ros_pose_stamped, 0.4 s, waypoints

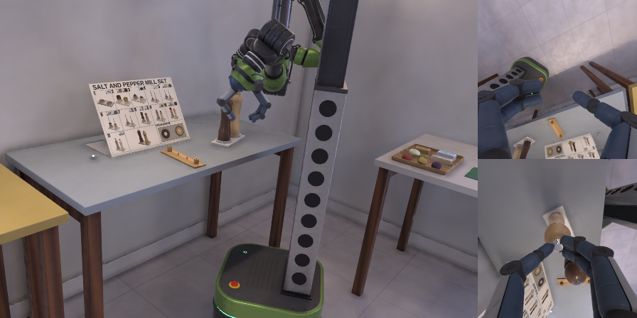R 284 -252 249, -1 0 -100, -85 53 1, 12, tips 0 -15 146, 12 13 146, -12 14 146. L 118 553 312, 0 0 -100, 87 50 0, 42, tips 0 30 129, 12 -29 131, -12 -29 131. Base. Camera -55 1635 605, 15 -93 -35, -98 -19 9
right_pose: {position: {x: 0.2836, y: -0.2522, z: 0.2488}, orientation: {x: 0.486, y: -0.874, z: -0.003, w: 0.004}}
right_gripper: {position: 0.0120}
right_thumb: {thumb_x: 0.0000, thumb_y: -0.0153, thumb_z: 0.1458}
right_index: {index_x: 0.0115, index_y: 0.0135, index_z: 0.1464}
right_middle: {middle_x: -0.0115, middle_y: 0.0142, middle_z: 0.1463}
left_pose: {position: {x: 0.1181, y: 0.5534, z: 0.3124}, orientation: {x: 0.501, y: 0.865, z: -0.002, w: 0.001}}
left_gripper: {position: 0.0416}
left_thumb: {thumb_x: 0.0000, thumb_y: 0.0301, thumb_z: 0.1294}
left_index: {index_x: 0.0115, index_y: -0.0287, index_z: 0.1308}
left_middle: {middle_x: -0.0115, middle_y: -0.0286, middle_z: 0.1307}
base: {forward: 0.0000, left: 0.0000, turn_left: 0.000}

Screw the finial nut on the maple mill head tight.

right_pose: {position: {x: 0.2844, y: -0.2540, z: 0.2476}, orientation: {x: 0.045, y: -0.999, z: -0.001, w: 0.002}}
right_gripper: {position: 0.0122}
right_thumb: {thumb_x: 0.0000, thumb_y: -0.0153, thumb_z: 0.1448}
right_index: {index_x: 0.0115, index_y: 0.0145, index_z: 0.1464}
right_middle: {middle_x: -0.0115, middle_y: 0.0141, middle_z: 0.1461}
left_pose: {position: {x: 0.1187, y: 0.5525, z: 0.3128}, orientation: {x: 0.501, y: 0.865, z: -0.001, w: 0.001}}
left_gripper: {position: 0.0417}
left_thumb: {thumb_x: 0.0000, thumb_y: 0.0301, thumb_z: 0.1293}
left_index: {index_x: 0.0115, index_y: -0.0285, index_z: 0.1308}
left_middle: {middle_x: -0.0115, middle_y: -0.0283, middle_z: 0.1307}
base: {forward: 0.0001, left: -0.0001, turn_left: 0.000}
